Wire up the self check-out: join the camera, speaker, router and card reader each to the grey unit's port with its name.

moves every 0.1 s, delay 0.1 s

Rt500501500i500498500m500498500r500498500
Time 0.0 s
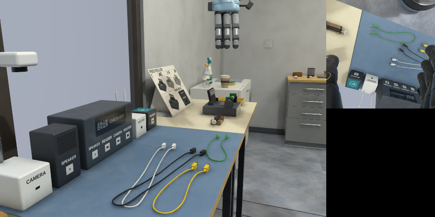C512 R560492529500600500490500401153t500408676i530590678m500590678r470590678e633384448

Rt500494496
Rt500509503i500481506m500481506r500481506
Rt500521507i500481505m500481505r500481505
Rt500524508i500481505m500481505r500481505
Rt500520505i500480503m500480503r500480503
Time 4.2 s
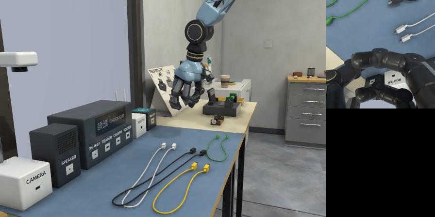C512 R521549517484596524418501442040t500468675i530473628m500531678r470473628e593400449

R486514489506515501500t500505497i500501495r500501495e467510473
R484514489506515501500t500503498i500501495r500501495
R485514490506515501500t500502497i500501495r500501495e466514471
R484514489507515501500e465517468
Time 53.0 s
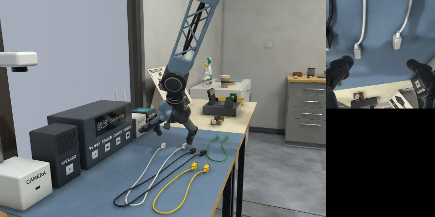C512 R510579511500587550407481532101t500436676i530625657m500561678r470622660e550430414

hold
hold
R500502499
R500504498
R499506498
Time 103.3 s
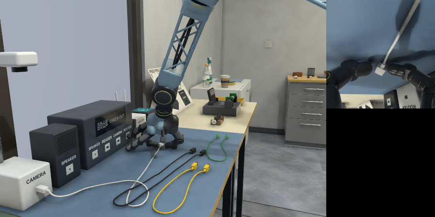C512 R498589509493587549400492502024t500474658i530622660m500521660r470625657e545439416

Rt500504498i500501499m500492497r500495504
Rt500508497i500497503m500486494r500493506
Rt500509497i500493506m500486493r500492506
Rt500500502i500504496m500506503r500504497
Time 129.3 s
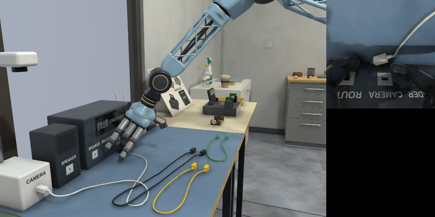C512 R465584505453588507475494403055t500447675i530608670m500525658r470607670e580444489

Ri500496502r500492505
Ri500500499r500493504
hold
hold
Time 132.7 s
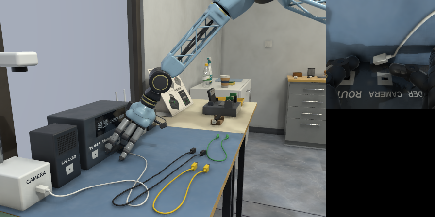C512 R465584505453588507475494403055t500446675i530601675m500525658r470595676e581444489

R500502501
R501500501
R501498501
R501497501
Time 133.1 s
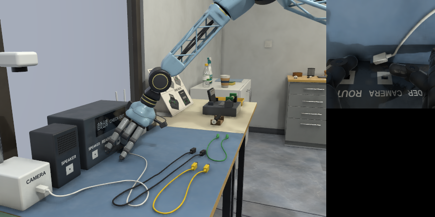C512 R465584505453588505476493403060t500442677i530601675m500525658r470595676e582444490

R500497500
hold
hold
Rt500488499i500524482m500506502r500530481
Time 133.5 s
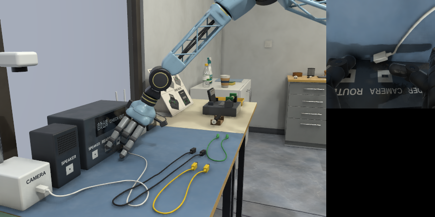C512 R465583505453588504476492403062t500440677i530601675m500525658r470595676e583444491

Rt500491499
Rt500497499
Rt500505500
Rt500507500
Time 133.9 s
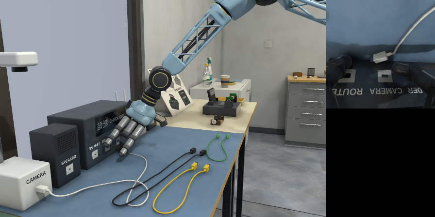C512 R465583505453588504476492403073t500434676i530621660m500530660r470624658e583444491

Rt500507500
Rt500509499
Rt500509500
Rt500508500
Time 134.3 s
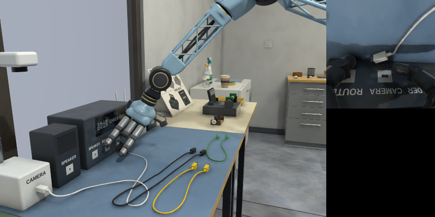C512 R465583505453588504476492403064t500443676i530622659m500530660r470624657e583444491

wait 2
Rt500501500
Rt500498500
Rt500497500
Rt500487500
Rt500489501i500501499m500497499r500499501
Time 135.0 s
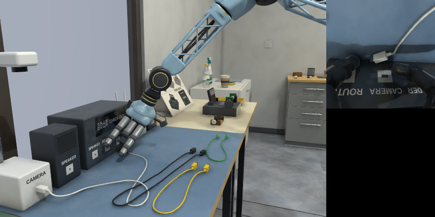C512 R465583505453588504476492403060t500447676i530622659m500530660r470624657e583444491

Rt500494501i500497503m500494498r500495505
Ri500493506r500491508
Rt500501500i500491507r500491507
Rt500493499i500506495m500505502r500505496
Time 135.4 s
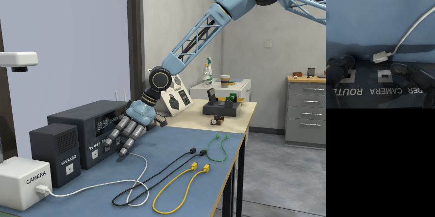C512 R465583505453588504476492403065t500437677i530618663m500525658r470618663e583444491

Rt500496499
Rt500501499
Rt500507500
Rt500507500
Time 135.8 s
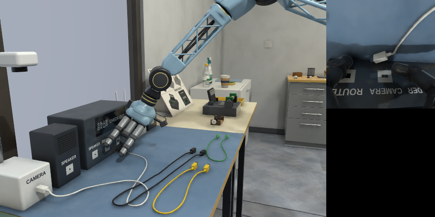C512 R465583505453588504476492403071t500436676i530624658m500530660r470623659e583444491

Rt500506500
Rt500507500
Rt500507500
hold
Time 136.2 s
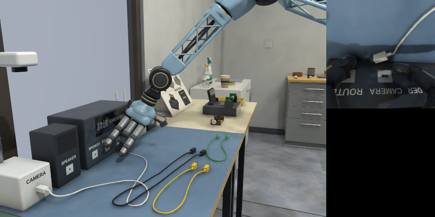C512 R465583505453588504476492403064t500443676i530624657m500530660r470623659e583444491

hold
Rt500501500
Rt500499500
Rt500498500
Rt500494500
Rt500489500i500499501m500497499r500501499
Rt500494501i500495504m500494498r500497502
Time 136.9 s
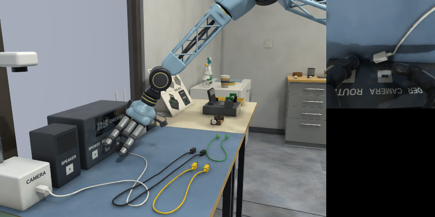C512 R465583505453588504476492403063t500444676i530625657m500530660r470623659e583444491

Ri500492506m500494498r500493506
Ri500493506r500491507
Rt500493499i500505496m500504501r500508493
Rt500496499
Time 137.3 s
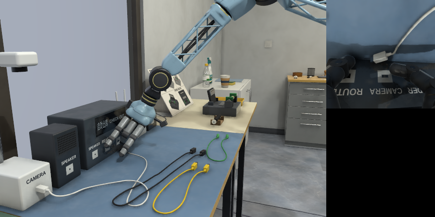C512 R465583505453588504476492403063t500439677i530618663m500525658r470615665e583444491

Rt500501499
Rt500506500
Rr500501499
Rt500505500
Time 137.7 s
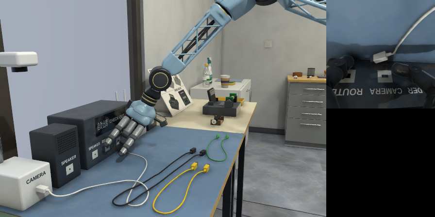C512 R465583505453588504476492403068t500439676i530624657m500529660r470625657e583444491

Rt500505500
Rt500505500
hold
hold
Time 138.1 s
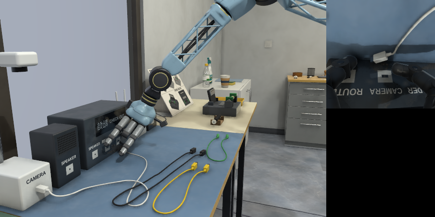C512 R465583505453588504476492403061t500446676i530624657m500530660r470625657e583444491

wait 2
Rt500499500
R500499500t500492500m500499500
R501498499t500489500m500498500
R502496499t500495500i500498502m500494498r500496504
R502497499t500494500i500500499m500499501r500500499
Rt500499500r500501499
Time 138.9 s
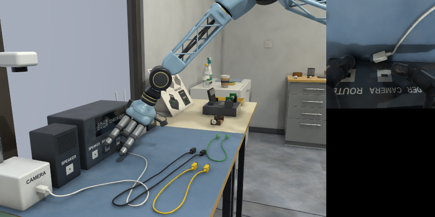C512 R466582505452588504476492403065t500438676i530624658m500526659r470623658e584443491

Rt500503500r500502498
Rt500506499m500501500
Rt500506500
hold
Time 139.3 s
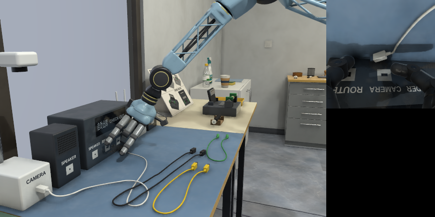C512 R466582504453588504476492403065t500439676i530619662m500528660r470625657e584443491

Rt500504500
Rt500504500
hold
Rt500501500
hold
Rt500499500
Rt500498500
Rt500490501i500505496m500496499r500499501
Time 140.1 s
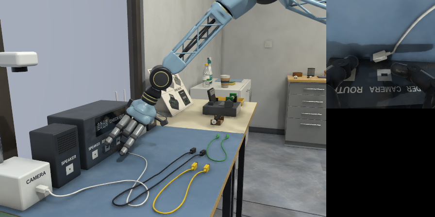C512 R466582504453588504476492403060t500445676i530619662m500528660r470625657e584443491

Rt500497501i500502499m500491497r500494505
Rt500491500i500505495m500501500r500501500
Rt500497499
Rt500501499
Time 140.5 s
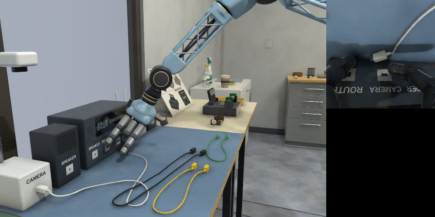C512 R466582504453588504476492403066t500437676i530623658m500526659r470623658e584443491

Rm500502501r500501499
hold
Rt500503500
Rt500504500
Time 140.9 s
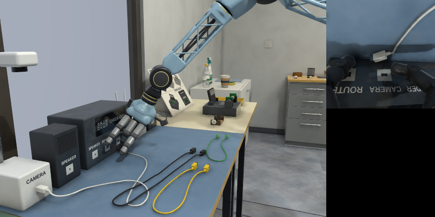C512 R466582504453588504476492403065t500440676i530624657m500528660r470624657e584443491

Rt500505500
hold
hold
hold
hold
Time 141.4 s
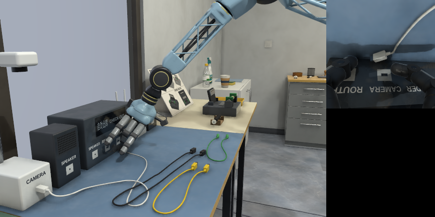C512 R466582504453588504476492403060t500445676i530624657m500528660r470624657e584443491

hold
Rt500493501
Rt500494501i500498502m500494498r500497502
Rt500501501i500495504m500488495r500493506
Rt500508500i500493506m500486494r500492506
Ri500492506r500492506
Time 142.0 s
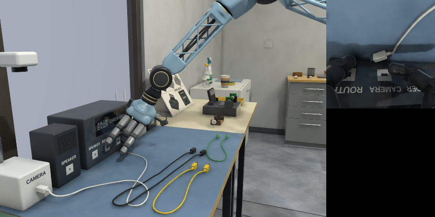C512 R466582504453588504476492403056t500441677i530622659m500520657r470620660e584443491

Rt500489499i500504497m500510504r500506495
Rt500490499
Rt500494500r500508494
Rt500499500
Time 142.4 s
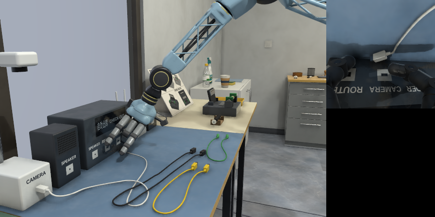C512 R466582504453588504476492403064t500438676i530623658m500525659r470623658e584443491

Rt500499500i500501499
Rt500498500
Rt500501499
Rt500504499
Rt500506500
Rt500506500
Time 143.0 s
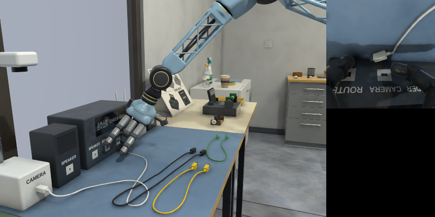C512 R466582504453588504476492403065t500439676i530624657m500527660r470625657e584443491

Rt500505500
Rt500504500
hold
Rt500501500
Rt500499500
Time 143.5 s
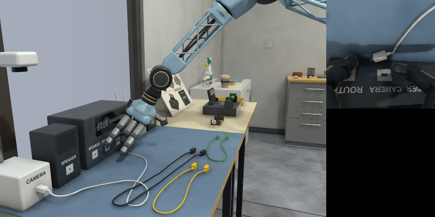C512 R466582504453588504476492403060t500445676i530625657m500527660r470625657e584443491

hold
Rt500498500
Rt500491501i500498502m500495499r500498502
Rt500498501i500493506m500490496r500494505
Rt500505501i500493506m500486494r500493506
Rt500508500i500492506r500493506
Rt500508500i500492506m500495498r500492506
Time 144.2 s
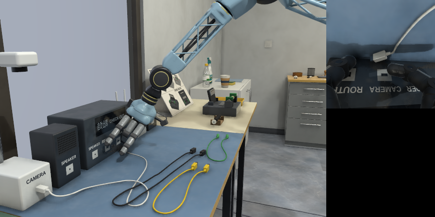C512 R466582504453588504476492403050t500443677i530619662m500517655r470619662e584443491

Rt500487499i500507494m500513505r500506494
Rt500488499r500508493
Rt500493499
Rt500498500
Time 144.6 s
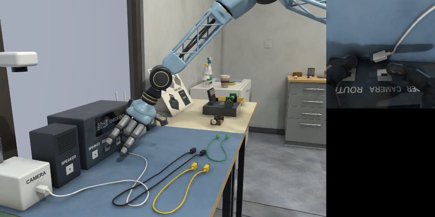C512 R466582504453588504476492403064t500438676i530622659m500525659r470622659e584443491

Rt500498500
hold
Rt500501500
Rt500505500
Rt500507500
